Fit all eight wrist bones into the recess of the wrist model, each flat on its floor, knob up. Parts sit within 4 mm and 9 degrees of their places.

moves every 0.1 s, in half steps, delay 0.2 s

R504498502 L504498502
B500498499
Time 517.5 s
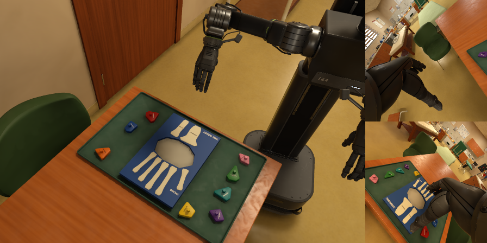C551 R534668433500600500470500405080t513490603i518589604m503589605r489590602l476588586e554658520 L616652347500600500531500595081t513510603i518411604m503410605r489410602l476412586e700610371

B501491496
B503482492
B504472488
B504464485
B505456482
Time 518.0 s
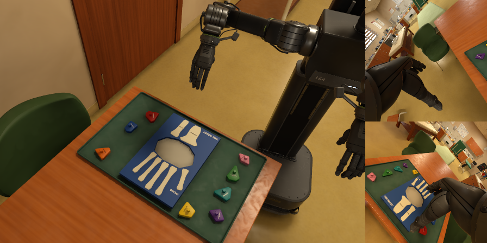C551 R527668437500600500468500405080t513490603i518589604m503589605r489590602l476588586e549658524 L608652349500600500533500594081t513510603i518411604m503410605r489410602l476412586e691610372

B506450478
B507445476
B507441475
B507438474
B507437473
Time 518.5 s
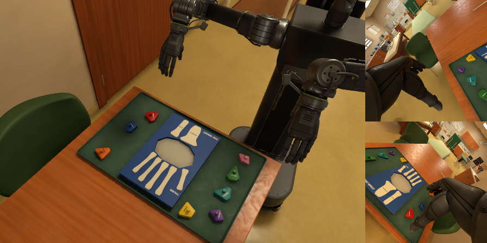C551 R498668454500600500460500408080t513490603i518589604m503589605r489590602l476588586e527658539 L572652360500600500540500592081t513510603i518411604m503410605r489410602l476412586e657609376

B507438473
B506439474
B506443475
B506448477
B506454480
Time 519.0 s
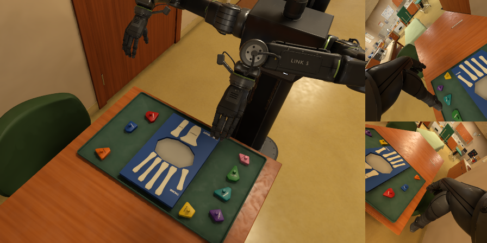C551 R466668478500600500452500412080t513490603i518589604m503589605r489590602l476588586e503658559 L530652378500600500549500587081t513510603i518411604m503410605r489410602l476412586e617609384

B505460483
B504469487
B503478491
B502487494
hold
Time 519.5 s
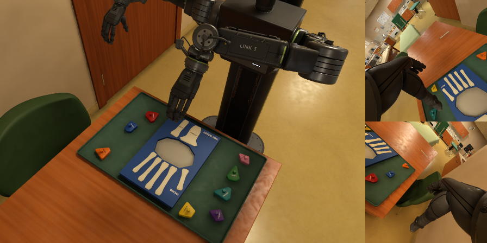C551 R447668493500600500447500415080t513490603i518589604m503589605r489590602l476588586e489658572 L506652390501600500554500584081t513510603i518411604m503410605r489410602l476412586e594609391

hold
hold
hold
L498500504
R499500502
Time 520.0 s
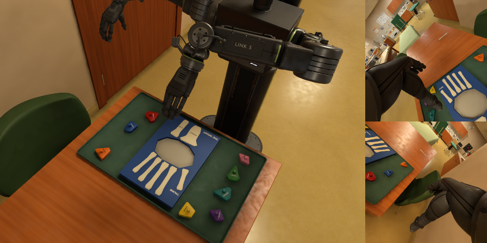C551 R447668494500600500446500416080t513490603i518589604m503589605r489590602l476588586e488658573 L505652390500600500554500584081t513510603i518411604m503410605r489410602l476412586e592610392

hold
hold
hold
hold
Li501500500r500513501l500504502
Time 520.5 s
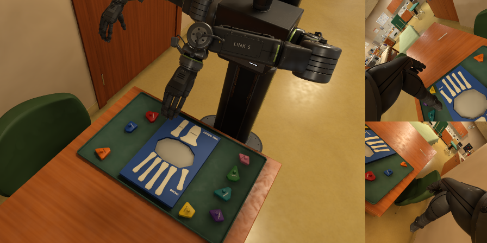C551 R447668494500600500446500416080t513490603i518589604m503589605r489590602l476588586e488658573 L505652390500600500554500584081t513510603i518411604m503410605r489410602l476412586e592610392

Li502500500m501500500r500537494l502524506
Lm502500500r502553471l505549493
Lr502542456l506550470
Ll504530460
Lr501504482l502508472
Ll500499488
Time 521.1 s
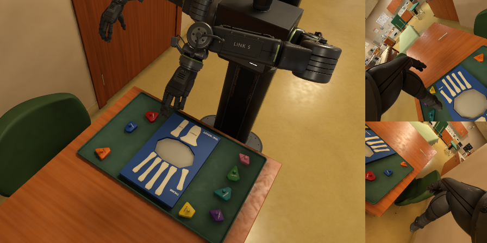C551 R446668494500600500446500416080t513490603i518589604m503589605r489590602l476588586e488658573 L505652390500600500554500584081t513510603i520411604m505410605r491466569l482466571e592610392

Lr500500498
Lr500499496l500500497
Ri501500500r500487501l500496502
Ri502500500m501500500r500463494l502476506 Lr500500498l500500499
Rm502500500r502447471l505451493
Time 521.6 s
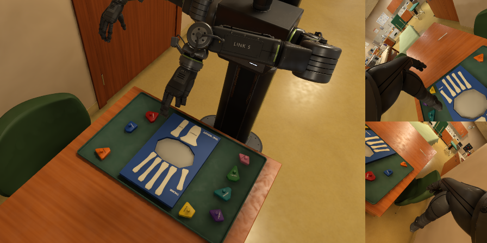C551 R446668494500600500446500416080t513490603i518589604m503589605r489590602l476588586e488658573 L504652390500600500554500584081t513511603i520411604m505410605r492466557l482467550e592610392

Rr502458456l506450469
Rr502482463l504470462
Rr501496482l501492471
hold
Rr500499496
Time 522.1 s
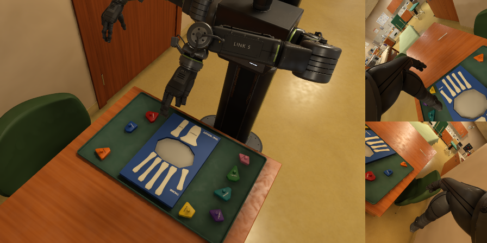C551 R446668494500600500446500416080t513490603i520589604m505589605r491534561l482532558e488658573 L504652390500600500554500584081t513511603i520411604m505410605r492467556l482467550e592610392

Rl501501498
R504502497498500499500r500501497
R504506493496498498500e496508496
R505512485494496495500e493516492
R504516478492494494500e490522488
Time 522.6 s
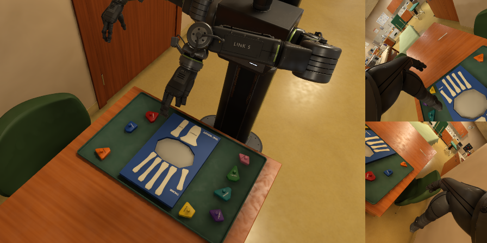C551 R446668494500600500446500416080t513489603i520589604m505589605r492534556l482533551e488658573 L505652390500600500554500584081t513511603i520411604m505410605r492467556l482467550e592610392

R506520470489492490500e488526483
R510526462487490489500e486532479
R512530453486490488500e483538476
R515532443484488488500e479542470
R518532433482484487500e476542463
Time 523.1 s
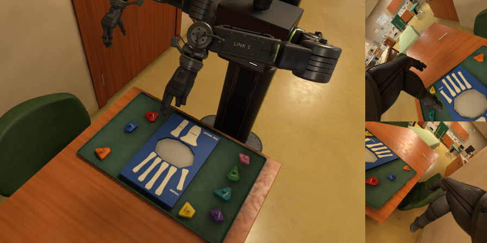C551 R447673488507600494451498413080t513489603i520589604m505589605r492534556l483533550e486664569 L504652390500600500554500584081t513511603i520411604m505410605r492467556l482467550e592610392

R522532424482482487500e471542459
R528532416482480487500e469544454
R534528408482478487500e467542446
R541524400482474487500e465538440
R548522394481472488500e461534434
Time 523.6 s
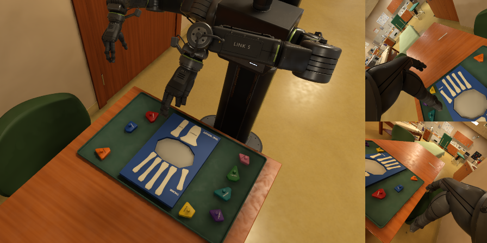C551 R452680473518597484461492408080t513489603i520589604m505589605r492534556l483533550e480673561 L504652390500600500554500584081t513511603i520411604m505410605r492467556l482467550e592610392

R553520392483470489500e460530431
R559516391484470492500e458524428
R562510392485470495500e458514423
R565508396488470496500e458504423
R567508401491470500500e459496424
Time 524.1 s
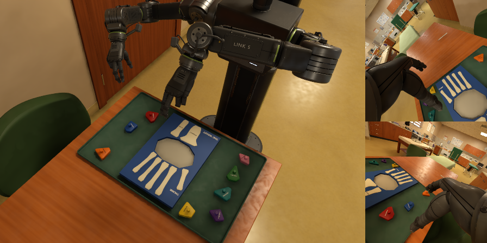C551 R461684453529593479477485404080t513489603i520589604m505589605r492534556l483533550e473677550 L504652390500600500554500584081t513511603i520411604m505410605r492467556l482467550e592609392

R568508408493470501500e459486424
R564510416496472504500e462478428
R559512426498474508500e464468433
R552514436499476511500e468458439
R544518448503480513500e468452446
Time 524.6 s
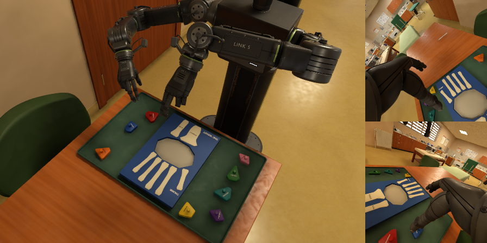C551 R474686433534592481498480402080t513489603i520589604m505589605r492534556l483533550e464675534 L504652390500600500554500584081t513511603i520411604m505410605r492467556l482467550e592610392

R532520458504482515500e472446453
R520522468505486516500e475444461
R507522477507490517500e480440468
R496524485506492519500e484440474
R486524493506496519500e487440480
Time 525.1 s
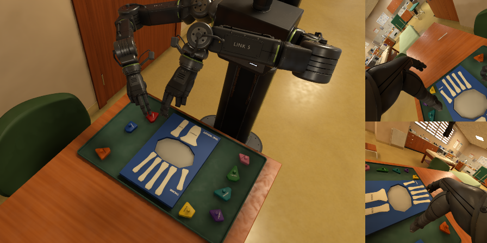C551 R482691422526596489515484402080t513489603i520589604m505589605r492534556l483533550e457663521 L504652390500600500554500584081t513511603i520411604m505410605r492467556l482467550e592609392

R477524497506498519500e489444486
R470522503507500517500e492446489
R464520509507502517500e494448495
R461516512507504517500e496452498
R459514515508506515500e496458503
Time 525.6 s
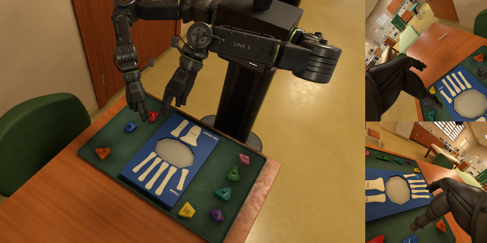C551 R478696420516599494519491402080t513489603i520589604m505589605r492534556l483533550e455654519 L505652390500600500554500584081t513511603i520411604m505410605r492467556l482467550e592609392

R458512517506506514500e500462504 Le498500499
R462512519505506512500e502468505
R464508518504506511500e502470505 Le497500501
R470506516505506509500e502474505
R473504514503506508500e502480501
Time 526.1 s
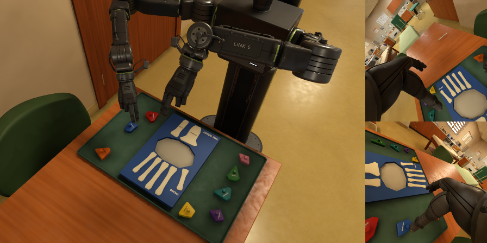C551 R469699423505600498517497401080t513489603i520589604m505589605r492534556l483533550e455645520 L505652390500600500554500584081t513511603i520411604m505410605r492467556l482467550e592609392

R481502511504504506500e501484503
R487500509e501490498
R493500505e500494500
Re500498500
hold
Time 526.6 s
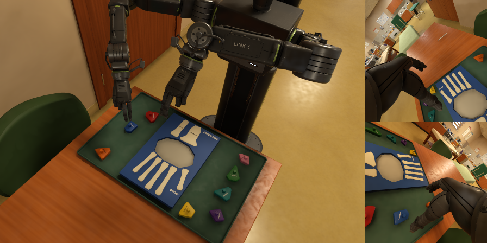C551 R463701426501600500513500401080t513489603i520589604m505589605r492534556l483533550e455641521 L504652390500600500554500584081t513511603i520411604m505410605r492467556l482467550e592609392

hold
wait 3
R504498502
R505496503
hold
hold
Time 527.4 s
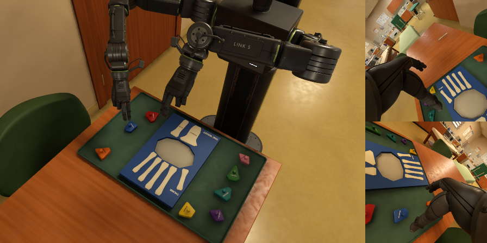C551 R462701426500600500513500401080t513489603i520589604m505589605r492534556l483533550e456641522 L504652390500600500554500584081t513511603i520411604m505410605r492467556l482467550e592610392

hold
R515502496t500501500i500496501m500498500 L507508495500504500500t500498500i500504501m500502500e506496496
R531504491t500507501i500490501m500493500 L514518485500510500500t500493501i500510501m500507500e521490495
R567512482t500511501i500486501m500488500 L529540468500522500500t500488501i500514501m500512500e542490487
R600516474499500502500t500515501i500488500m500488500 L543562450500532500500t500485501i500512500m500512500e562510470
R635524466t500513500i500489500m500488500 L558588433500544500500t500487500i500511500m500512500e581548449
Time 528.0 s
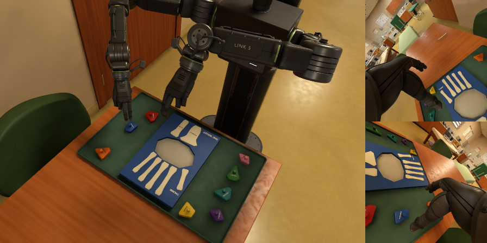C551 R465701426500600500513500401077t513493604i520582606m505585605r492534556l483533550e455640520 L505654389500600500557500582077t513506604i520418606m505415605r492467556l482467550e595608391

R659528458t500512500i500489500m500488500 L566606421502554501500t500488500i500511500m500512500e592582436
R675532453t500513500i500488500m500488500 L572620413502560501500t500487500i500512500m500512500e599598440
R679534450t500512500i500490500m500488500 L574626409502562501500t500488500i500510500m500512500e595602451
R683534450t500504500i500494500m500495500 L577628411499562502500t500496500i500505500m500505500e589598464
R683532450t500503500m500495500 L577626413499562502500t500497500i500503500m500505500
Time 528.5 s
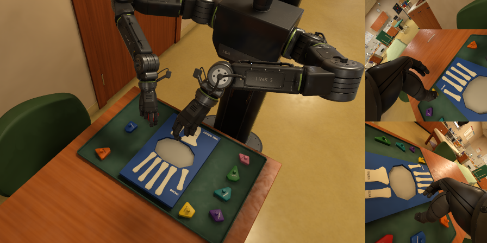C551 R494707418499600501513501401039t513513605i520563606m505566605r492534556l483533550e455640500 L517673374501600501581499558039t513486605i520437606m505434605r492467556l482467550e613622380

R685528451t500499500i500499500m500499500 L577628413499562502500i500502500m500501500
R682526452t500504499i500497499m500497499r500500499l500500499 L574628409499562502500t500494499i500504499m500504499r500499498l500500499
R680524451t500502500i500499500m500498500r499500500 L573628407499562502500t500500499i500501500m500501500r500499500l501500500
R679524450t500503500i500499500r500500499e614548356 L570624408497562501500t500496499i500502499m500503499r500500499l501500500
R677528449t500506499i500497499m500497499r500500499l500500499e628546367 L565612418497558501500t500501500i500498500m500500501r500500501l500500501
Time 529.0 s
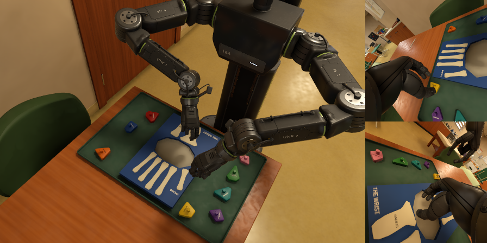C551 R531713407499600501513501401028t513518604i520558605m505560605r492534555l482533550e468650466 L532700356501600501598499518026t513480604i520443605m505441605r492466555l482467549e626643377

R672530449t500501500i500501500m501500500r501500500l500499500e637544385 L558594433497550501500t500500501
R656530455m500501500r500500501e635542408 L544568452499536502500
R636524465l500500501e619548436 L528544469499526502500
R601518476e589556464
R567512486t500499500e559558485 L504508497
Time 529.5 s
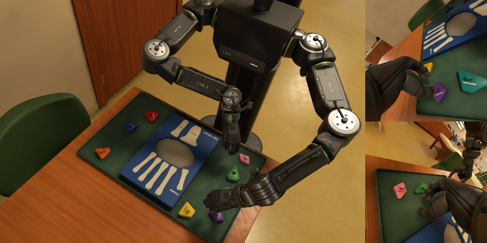C551 R566719397499600501513501401025t513521604i520558605m506559605r492534555l482532550e495659443 L544720340500600501598500483026t513480605i520441605m505441606r492466556l482467550e623659378

R533506492e530542497
R513502497
L499498502498500499500
hold
hold
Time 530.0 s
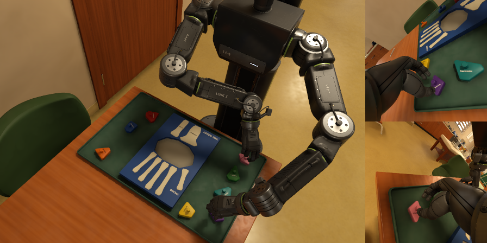C551 R578721394499600500513501401026t513520604i520559605m505559605r492534556l482533550e503666442 L545723339500600501598500478026t513480605i520441605m505441606r492466556l482467550e622660378

hold
hold
hold
R496498503 L499496506
R496500504 L499494506
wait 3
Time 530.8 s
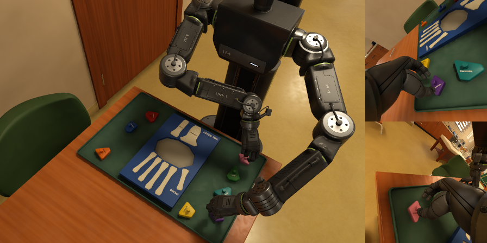C551 R577722394499600500513500401026t513520604i520559605m505559605r492534556l482533550e503666442 L545722339500600500598500478026t513480605i520441605m505441606r492466556l482467550e622660378

R496506504
R493514505e493524510
R491524505e494542517
R494530504e498554521
R496528504e501550521
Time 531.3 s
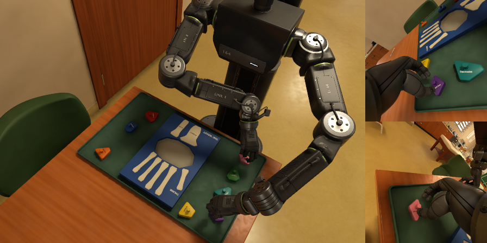C551 R576724394500600500513500401026t513520604i520559605m505559605r492534556l482533550e502669443 L545722339500600500598500478026t513480605i520441605m505441606r492466556l482467550e622660378

R497524505e503542517
R498514504
hold
hold
hold
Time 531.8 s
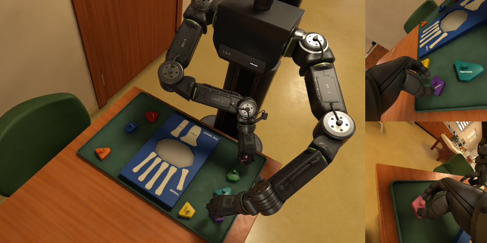C551 R576728395499600500513500401026t513520604i520559605m505559605r492534556l482533550e502676446 L545722339500600500598500478026t513480605i520441605m505441606r492466556l482467550e622660378

Rt500502500i500497500m500498500
Rt500504500i500495500m500495500
Rt500504500
Rt500504500i500495500m500495500
Rt500503500i500495500m500495500
Rt500503500i500495500m500495500
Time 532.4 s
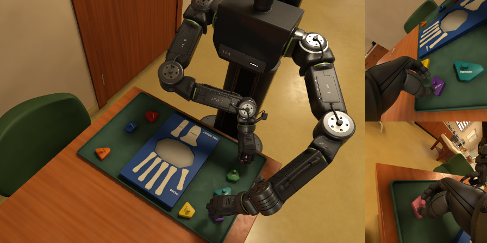C551 R576728395499600500513500401017t513524604i520554605m505554605r492534556l482533550e502677446 L545722339500600500598500478026t513480605i520441605m505441606r492466556l482467550e622660378

Rt500504500i500495500m500495500
Rt500504500i500494500m500495500
Rt500504500i500494500m500495500
Rt500499500i500499499m500495500
R499496502m500495500
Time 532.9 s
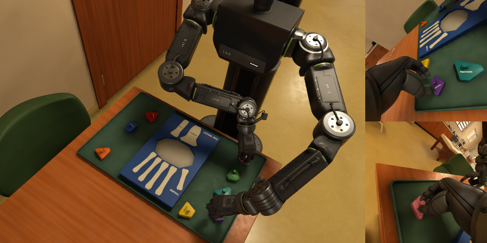C551 R576728395499600500513500401007t513528605i520548606m505547605r492534556l482533550e502677446 L545722339500600500598500478026t513480605i520441605m505441606r492466556l482467550e622660378

R499480502t500506498i499495498m500499499r500500499
R496462503500502500500t501512497i499493499m500499498r500500497l500500498
R486442506500506500500l501500498e483452489
R467434508500514500500t501509498e471424486
R437450515500528500500i498493497m500497499r500500498l501500498e455406491
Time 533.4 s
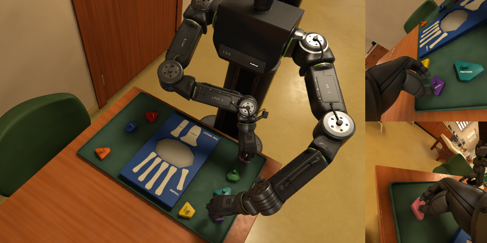C551 R575724395500600500512500401004t512529604i521547606m505545605r492534554l482533549e501674445 L545722339500600500598500478026t513480605i520441605m505441606r492466556l482467550e622660378

R404470522500542500500t502509497i498492496r500500498e444402501
R370488527500560500500t503510497i498492497r500500498l500500498e436396513
R343494529500572500500t503512496i498492497m499496498r500500498l500500498e432388524
R324496531502580501500r500500498e437382533 Le494502499
R316496534502584501500i497491496r500500498l500500498e445380540
